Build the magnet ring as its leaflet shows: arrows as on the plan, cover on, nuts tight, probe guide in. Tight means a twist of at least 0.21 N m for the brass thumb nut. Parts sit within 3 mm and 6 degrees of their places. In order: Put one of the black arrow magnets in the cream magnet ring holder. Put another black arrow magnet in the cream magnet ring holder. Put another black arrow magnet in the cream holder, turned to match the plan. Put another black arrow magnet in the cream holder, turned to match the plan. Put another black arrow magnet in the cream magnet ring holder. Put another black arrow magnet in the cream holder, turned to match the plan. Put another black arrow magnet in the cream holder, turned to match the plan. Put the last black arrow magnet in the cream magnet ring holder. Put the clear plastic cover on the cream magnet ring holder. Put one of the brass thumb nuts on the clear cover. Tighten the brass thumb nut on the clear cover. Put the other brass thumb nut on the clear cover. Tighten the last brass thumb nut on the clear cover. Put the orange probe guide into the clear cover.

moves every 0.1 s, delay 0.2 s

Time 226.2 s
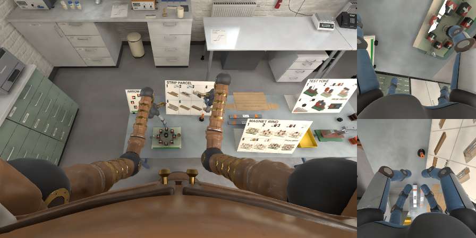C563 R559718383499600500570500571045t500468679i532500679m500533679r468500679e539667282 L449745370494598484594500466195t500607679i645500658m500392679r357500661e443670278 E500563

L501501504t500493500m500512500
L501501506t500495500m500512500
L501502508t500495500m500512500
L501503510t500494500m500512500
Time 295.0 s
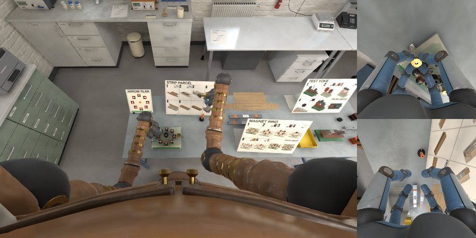C563 R559718383499600500570501571045t500468679i532500679m500533679r468500679e539666282 L451760348501600499487501599026t500523679i522501678m500477678r477500678e438674246 E500563

Lt500505500i505500500m500495500r495500500
Lt500508500i507500500m500494500r493500500
Lt500509500m500495501r495500500
Lt500507500
Lt500502500
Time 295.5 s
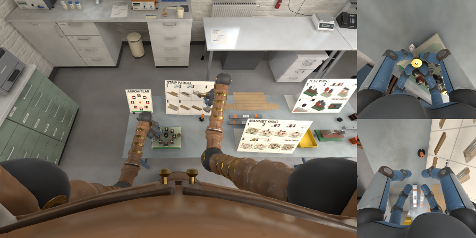C563 R559718383499600500570500571045t500468679i532500679m500533679r468500679e539666282 L450760348501600499487501599035t500528679i527501678m500473678r473500678e438674246 E500563

L501498499501495500500t500498500m500499500
L501497499500487500500
L500498499500474500500
L500499499500461500500
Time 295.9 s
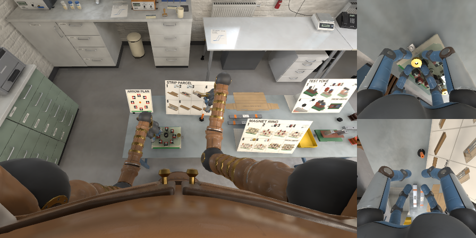C563 R559718383499600500570500571045t500468679i532500679m500533679r468500679e539666282 L451760348501600500484500599043t500533679i530501678m500470679r470500678e438674245 E500563

L500500499500455500500
L500499499500454500500
L500499499500454500500
L501499499500454500500
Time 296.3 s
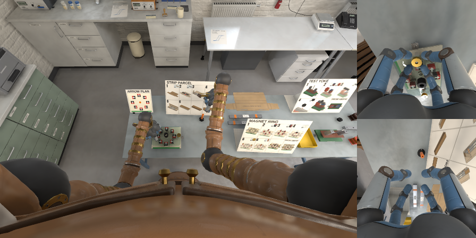C563 R559718383499600500570500571045t500468679i532500679m500533679r468500679e539666282 L451760348501600500429501570042t500531679i530501678m500470679r470500678e438674245 E500563

L500500499499454500500
L500500499499454500500
L501499500500454500500
L500499499500454500500
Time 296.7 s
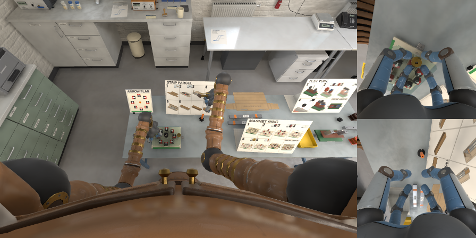C563 R559718383499600500570500571045t500468679i532500679m500533679r468500679e539666282 L451760348501600500401501515042t500531679i530501678m500470679r470500678e438674245 E500563

L499499499500454500500
L500499499500454500500
L501499499499454500500
L500500499499454500500
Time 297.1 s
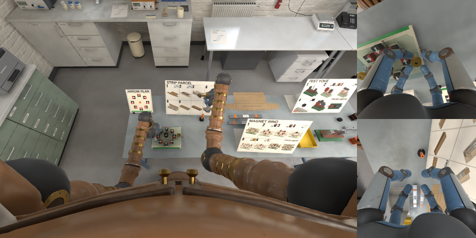C563 R559718383499600500570500571045t500468679i532500679m500533679r468500679e539666282 L451760348501600500421501439042t500531679i530501678m500470679r470500678e439674245 E500563

L500500499500454500500
L500499499500454500500
L500499499500454500500
L501499499500454500500
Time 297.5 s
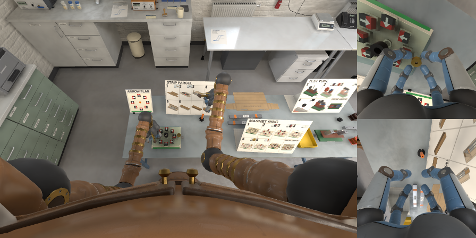C563 R559718383499600500570500571045t500468679i532500679m500533679r468500679e539666282 L451760348500600500472500404042t500531679i530501678m500470679r470500678e439674245 E500563

L501499499500454500500
L500499499500454500500
L500499499500454500500
L500499499500454500500
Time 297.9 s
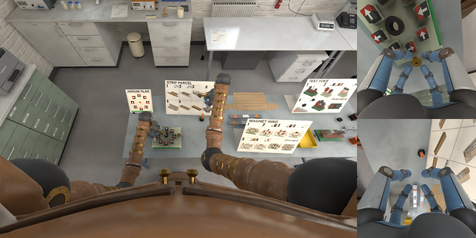C563 R559718383499600500570500571045t500468679i532500679m500533679r468500679e539666282 L451760348500600500543500409042t500531679i530501678m500470679r470500678e440674245 E500563

L500499499500454500500
L500500499500454500500
L500500499500454500500
L500500499500454500500
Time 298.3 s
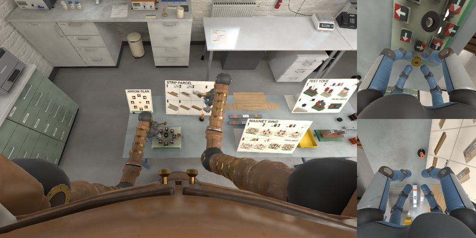C563 R559718383499600500570500571045t500468679i532500679m500533679r468500679e539666282 L451760348500600500592500460042t500531679i530501678m500470679r470500678e440674245 E500563

L500499499500454500500
L500499499500454500500
L500499498500454500500
L500500498500454500500
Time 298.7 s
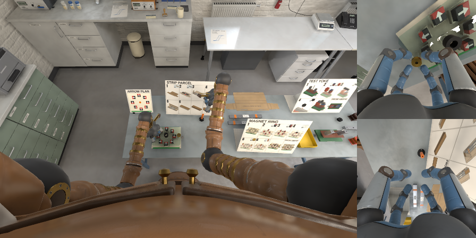C563 R559718383499600500570500571045t500468679i532500679m500533679r468500679e539666282 L451760348501600499595500530042t500531679i530501678m500470679r470500678e441674245 E500563

L500500499500453500500
L501499499500461500500
L500499499500480500500
hold
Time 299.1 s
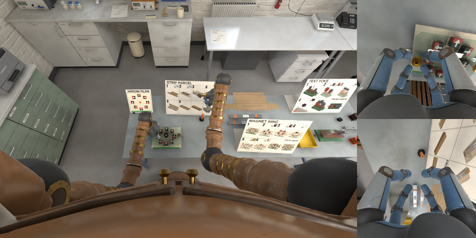C563 R559718383499600500570500571045t500468679i532500679m500533679r468500679e539666282 L451760348501600500544500590042t500531679i530501678m500470679r470500678e441674245 E500563

hold
Lt500496500i496499500m500504500r503500500
Lr504500500
Lt500496500i496500500m500505500
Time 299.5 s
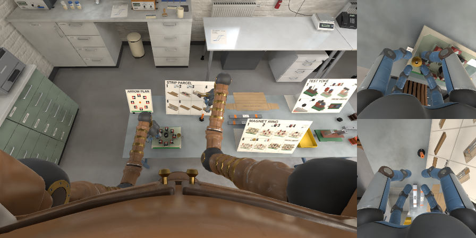C563 R559718383499600500570500571045t500468679i532500679m500533679r468500679e539666282 L451760348501600500535500594040t500530679i530500679m500470679r470500678e441674245 E500563

Lt500496500i496500500m500505500r504500500
Lt500496500i496500500m500505500r504500500
Lt500496500i496500500m500505500r504500500
Lt500498500i495500500m500505500r504500500
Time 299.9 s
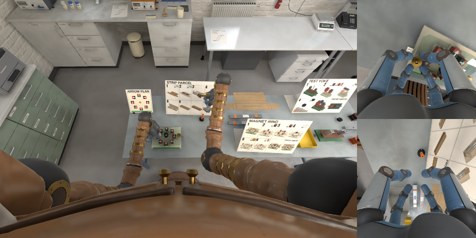C563 R559718383499600500570500571045t500468679i532500679m500533679r468500679e539666282 L451760348501600500535500594030t500525679i525500679m500476679r475500679e441674245 E500563

Lt500499500i499500500m500502500r501500500
Lt500496498i495500497m500506496r505500497
Lt500493496i491500495m500510494r509500495
Lt500491495i488500494m500512493r512500494
Lt500492496i489500494
